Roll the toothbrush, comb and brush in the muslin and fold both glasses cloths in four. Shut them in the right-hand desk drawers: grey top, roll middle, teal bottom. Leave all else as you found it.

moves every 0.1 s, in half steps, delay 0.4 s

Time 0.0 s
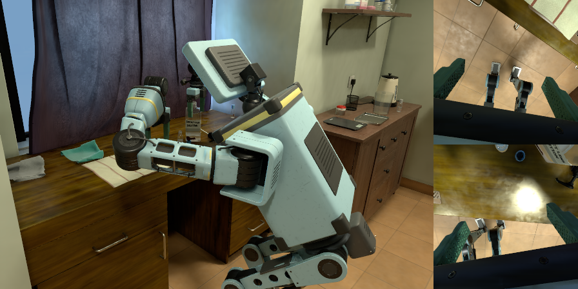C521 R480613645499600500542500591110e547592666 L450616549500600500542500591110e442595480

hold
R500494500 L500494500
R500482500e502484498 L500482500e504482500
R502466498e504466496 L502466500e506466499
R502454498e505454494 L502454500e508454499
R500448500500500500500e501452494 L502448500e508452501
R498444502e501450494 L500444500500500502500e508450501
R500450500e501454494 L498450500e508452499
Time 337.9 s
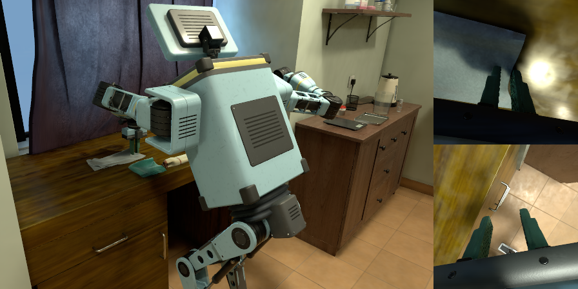C521 R586621692502596527600500494040e630591619 L408660627496600496569506572015e403575558

L500504498500500500497
hold
hold
L500506498
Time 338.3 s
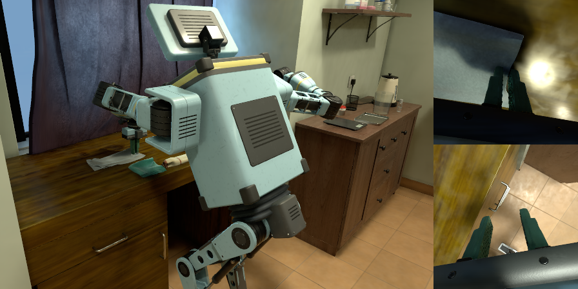C521 R586621692502596527600500494040e630591619 L408660627496600496569506572009e403575558

L500506498498500500497
hold
L502510498500500498500
hold
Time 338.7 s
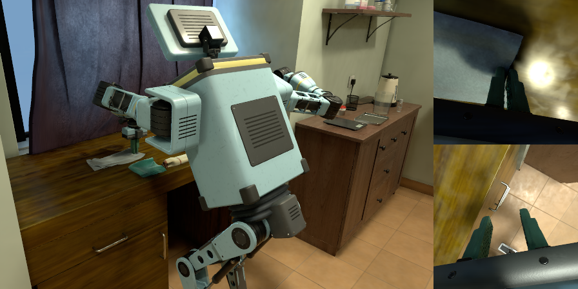C521 R586621692502596527600500494040e630591619 L408659627496600496569506572004e403574558

hold
L500494496498500500505
L499478494
L493472491500500498500
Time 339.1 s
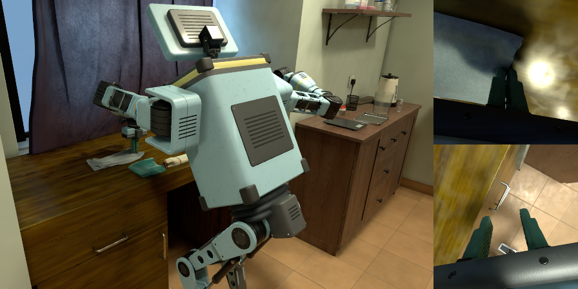C521 R586621692502596527600500494040e630591619 L408659627496600497569505573003e403574558

L489470489500500498505
L487470489
L489470491e493474487
L495482493
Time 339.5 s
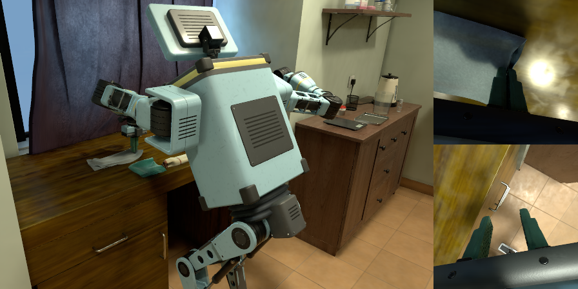C521 R586621692502596527600500494040e630591619 L407655626496600496569506572002e402572557

hold
L500500500
hold
hold
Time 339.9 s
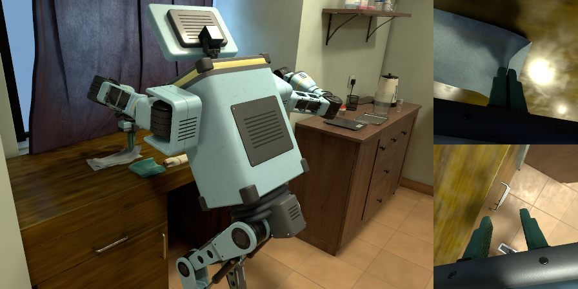C521 R586621692502596527600500494040e630591619 L405650624497600496569505572002e400568554

hold
L506512505
L509522507
L511526509
L509522509
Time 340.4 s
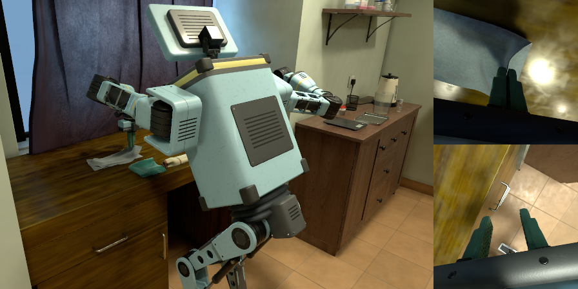C521 R586621692502596527600500494040e630591619 L405650624497600496569505572002e400568554

L508520505498500504500
L506516503
L504514502495500506500
L502514502495500506500
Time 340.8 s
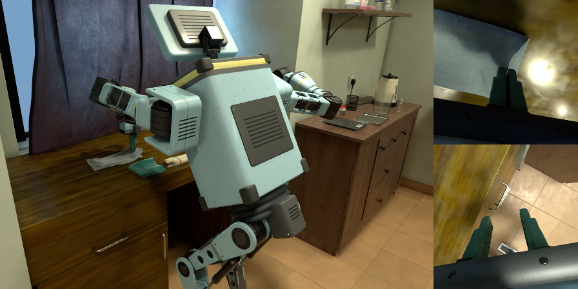C521 R586621692502596527600500494040e630591619 L407654626497600496569505572002e402571557

hold
hold
hold
hold
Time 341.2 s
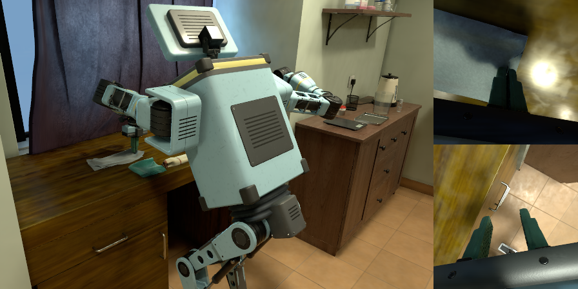C521 R586621692502596527600500494040e630591619 L408658627493599493569510572002e404573559

L500502500498500500528
hold
L500502500500500500500
L500500500
hold
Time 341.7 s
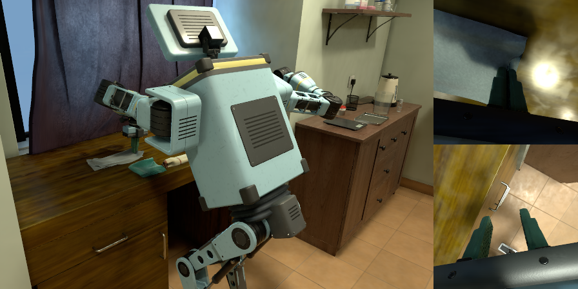C521 R586621692502596527600500494040e630591619 L408658627493599492568511572006e405573560

hold
L496502502502500498510
L494504503
L494506501502500498500
L498506500
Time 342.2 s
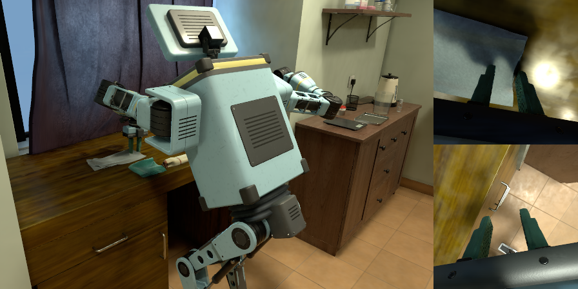C521 R586621692502596527600500494040e630591619 L408658627493599492568511572030e405573560

L500506498
L500506498
L498508500
L498508502
